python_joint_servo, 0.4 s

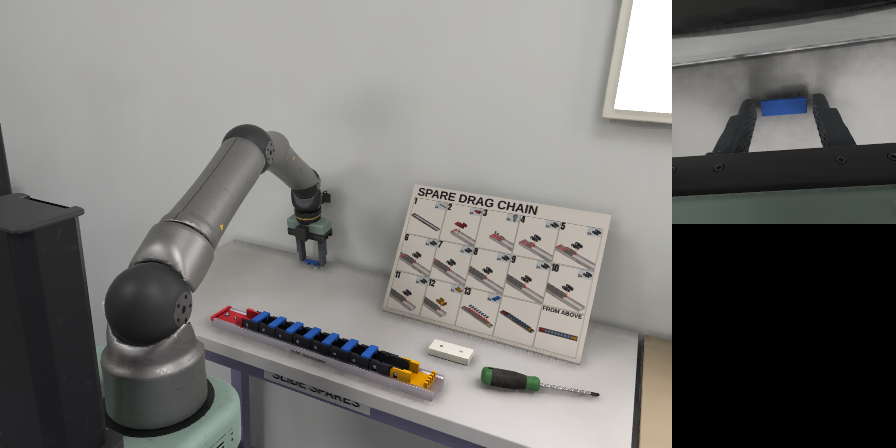R joints -13 61 -1 58 -2 51 16, 745 150 19, 18 -1 -98, -3 -100 0, 53. Torso joints 531. Base. Camera -469 -567 603, 83 45 -32, 48 -88 2
arm.servo_j([-0.232, 1.066, -0.018, 1.016, -0.037, 0.890, 0.280])
arm.gripper.move(0.053)
torso.move(0.531)
base.move(0.000, 0.000, 0.000)

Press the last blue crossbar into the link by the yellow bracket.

arm.servo_j([-0.233, 1.073, -0.018, 1.012, -0.037, 0.886, 0.281])
